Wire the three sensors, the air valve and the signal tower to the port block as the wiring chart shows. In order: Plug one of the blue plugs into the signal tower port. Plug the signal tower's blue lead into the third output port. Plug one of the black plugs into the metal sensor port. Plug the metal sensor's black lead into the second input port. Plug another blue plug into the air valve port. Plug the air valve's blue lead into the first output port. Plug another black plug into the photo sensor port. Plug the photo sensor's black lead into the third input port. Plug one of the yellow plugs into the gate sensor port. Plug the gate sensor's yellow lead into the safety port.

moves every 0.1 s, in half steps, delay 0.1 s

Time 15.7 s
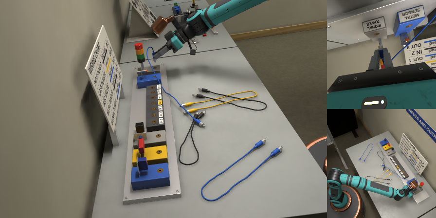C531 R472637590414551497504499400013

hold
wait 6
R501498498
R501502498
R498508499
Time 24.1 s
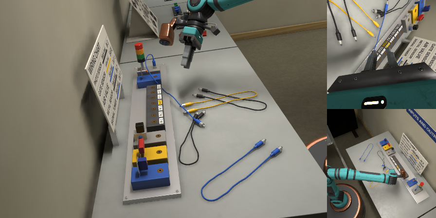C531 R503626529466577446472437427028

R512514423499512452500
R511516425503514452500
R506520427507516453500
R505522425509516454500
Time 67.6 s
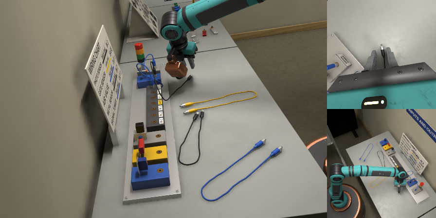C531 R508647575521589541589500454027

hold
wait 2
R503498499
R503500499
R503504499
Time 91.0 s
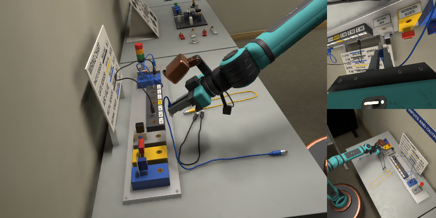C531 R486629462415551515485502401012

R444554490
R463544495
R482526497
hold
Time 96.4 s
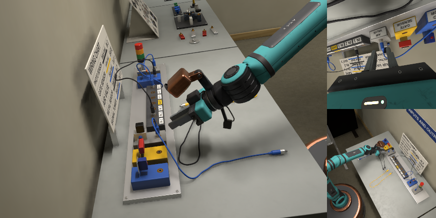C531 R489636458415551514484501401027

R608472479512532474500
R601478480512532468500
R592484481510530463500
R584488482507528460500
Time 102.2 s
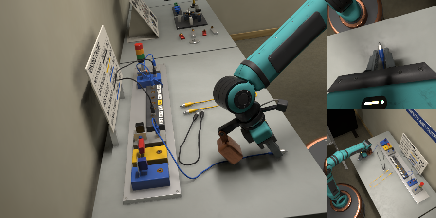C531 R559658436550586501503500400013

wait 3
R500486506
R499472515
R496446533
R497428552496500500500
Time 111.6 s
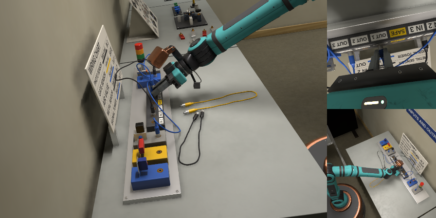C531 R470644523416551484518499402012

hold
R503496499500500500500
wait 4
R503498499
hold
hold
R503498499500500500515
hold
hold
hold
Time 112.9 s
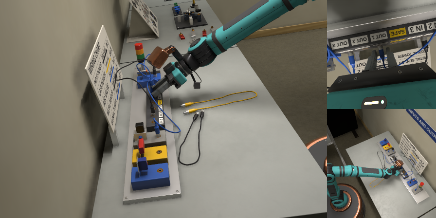C531 R470644522416551484518499402027

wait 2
R513486500
R527474502
R554456503
R577442501500498500500
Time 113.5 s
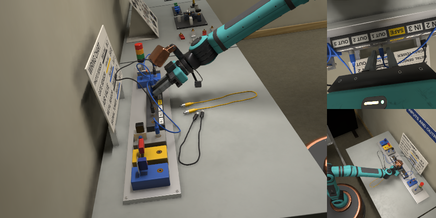C531 R472642523416551483518499402027

R588436493503488499500
R589438480506476496500
R577446471509466493500
R566456467511460489500
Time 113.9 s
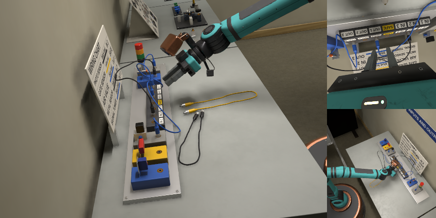C531 R486632521418553477528501404027

R556464465514456486500
R549472465515454482500
R543478465516454480500
R540482466516454480503
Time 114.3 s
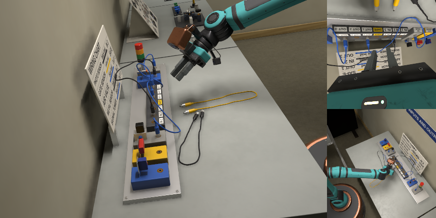C531 R493628516428560465547504412027

R537486465518456479500
R534488466519458477495
R532492465522458476500
R531494469522460476500
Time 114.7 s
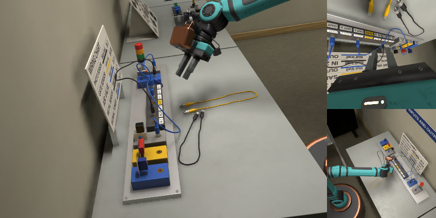C531 R499626511444571457566506425025

R529498468524462475500
R528498470525464473497
R528500470527466474500
R526502471529468473500
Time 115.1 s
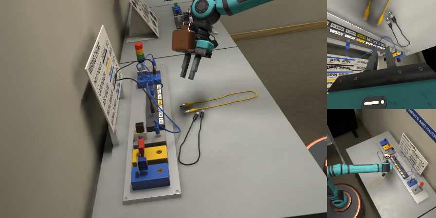C531 R503626506464583457581505441022

R525504473531470473500
R522506474533470474500
R521508474535472475500
R521508474536474477497
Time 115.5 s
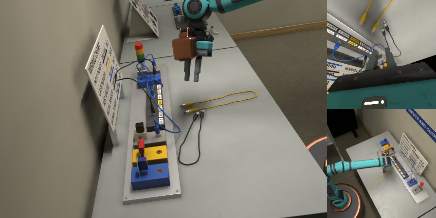C531 R507627502483593468590501456022

R518510475538478478500
R515512476540480479500
R513514477542480479500
R512518479544482480500
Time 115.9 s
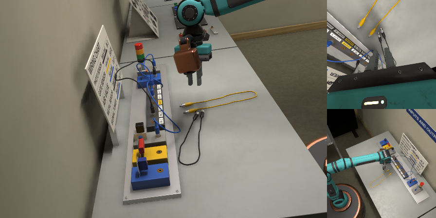C531 R509629498497599486594498467019

R512520479545484483500
R510522478546486485500
R507524477547488488500
R504526478548488490500
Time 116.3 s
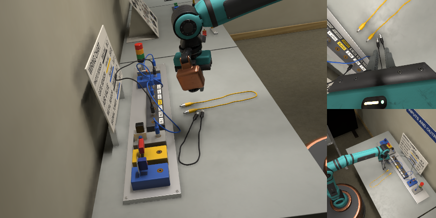C531 R511633495507599511597496475019

R502532477550490493500
R502538477549490495500
R501552475544492497500
R501562475537494499500
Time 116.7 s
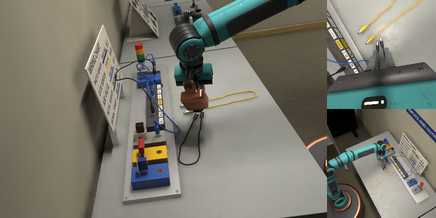C531 R511638491510592537598498480019

R501562479
R501554485513498500500
R500534494
hold
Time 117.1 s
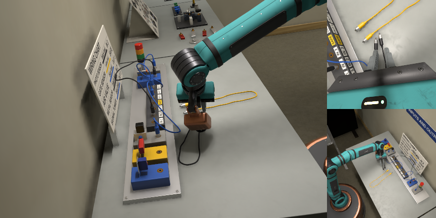C531 R510648488509587549598500482019

hold
hold
R503498499
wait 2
R504502501
R504508501
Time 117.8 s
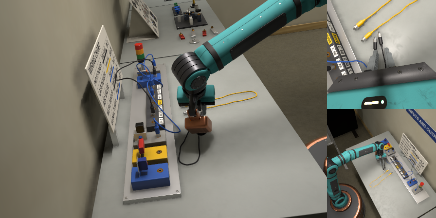C531 R510649488509587549598500482019

R506512502
R506514500
R506514500500502500500
R504512501
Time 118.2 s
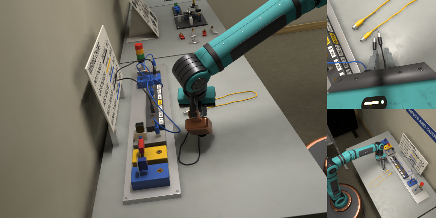C531 R511651488509587549598500482019

R504512501
R502512501
R504512501
R502512501
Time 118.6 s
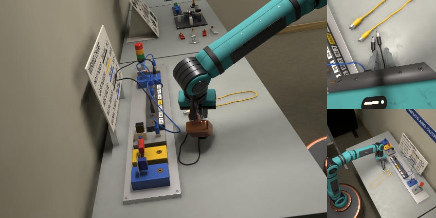C531 R511654488510587549598500481019

R503512503
R502512505
R504512508
R504510508
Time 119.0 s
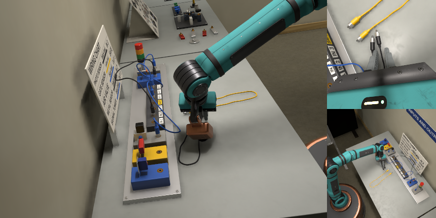C531 R511656489510587549598500481019

R503508510
R504504512
R505502515
R504500517
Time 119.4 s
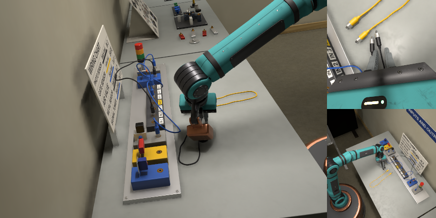C531 R512658490510587549598500481019

R504498517
R504498517
R504496517
R505498515
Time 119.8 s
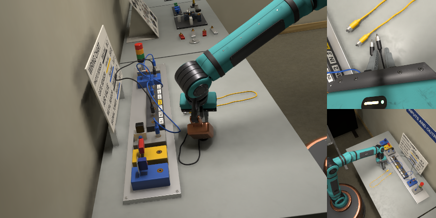C531 R512658493510587549598500481019

R505498515
R505498515
R504498517
R503496516
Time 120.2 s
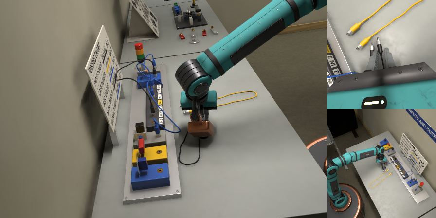C531 R513658495510587549598500481019

R503496516
R503496514
R505498510
hold
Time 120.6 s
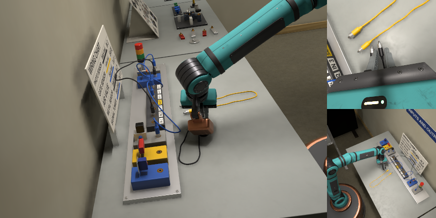C531 R513658498510587549598500481019

R503498503
hold
hold
hold
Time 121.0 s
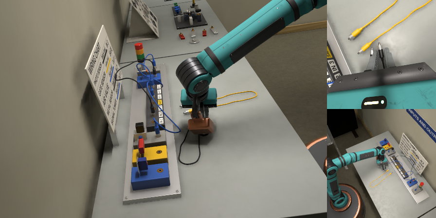C531 R513658498510587549598500481019

hold
R503500499
hold
hold
R502498501
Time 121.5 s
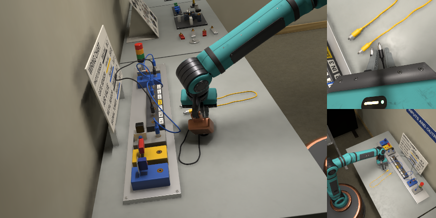C531 R513658498510587549598500481019

hold
hold
hold
hold
R503498499500500500481
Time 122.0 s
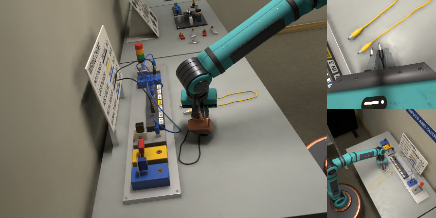C531 R513658498510587549598500481019

hold
hold
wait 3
R504486501
R509474499
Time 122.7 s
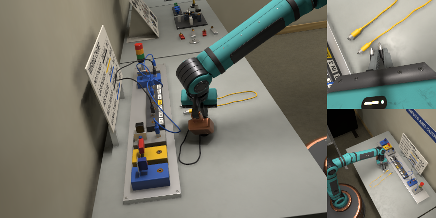C531 R513658498510587549598500481012

R519448494501502503500
R529428485504504508500
R539420476506508519500
R543424471506514530500
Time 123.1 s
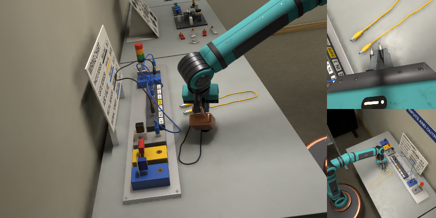C531 R515652498509586549598501480012

R542434462507518537500
R539442459506520541500
R533450452505520543500
R529454451503520544500
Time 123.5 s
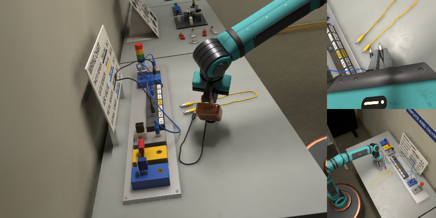C531 R521641492499585552594519472012

R525460450500520545500
R523464449498518544500
R520466448494518545500
R516470446494518545500
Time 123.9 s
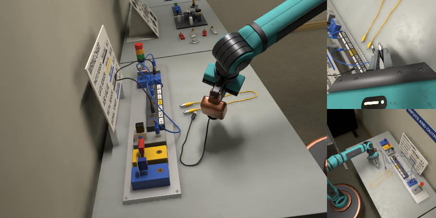C531 R525635485484582555584540463012

R512472445491516546500
R508476445489516545500
R507476443486514544500
R505480442484514543500
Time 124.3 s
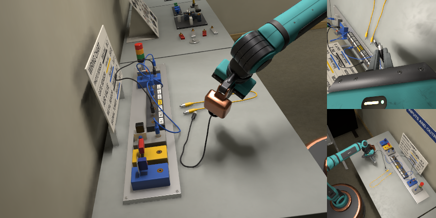C531 R527631476470579554568558454012

R501482441482514542500
R496484441480514542500
R493484440478512541500
R491486439476512540500
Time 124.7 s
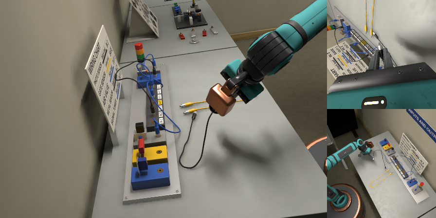C531 R527628467456575550549567444012

R487486438474510541500
R485488437473508539500
R481488437471508538500
R476488438470506536500
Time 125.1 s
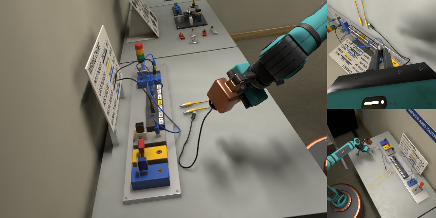C531 R525626457443570544530567432012

R473490436466506534500
R470492438464506533500
R466494436463504531500
R464496437461504530500
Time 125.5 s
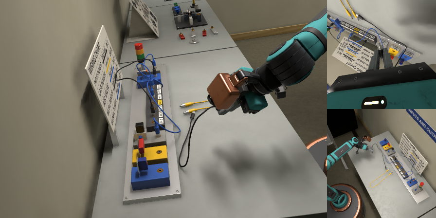C531 R521625447432565535515559421012

R459498438460502528500
R455500438459502525500
R447502442457500522500
R442506444456500522500
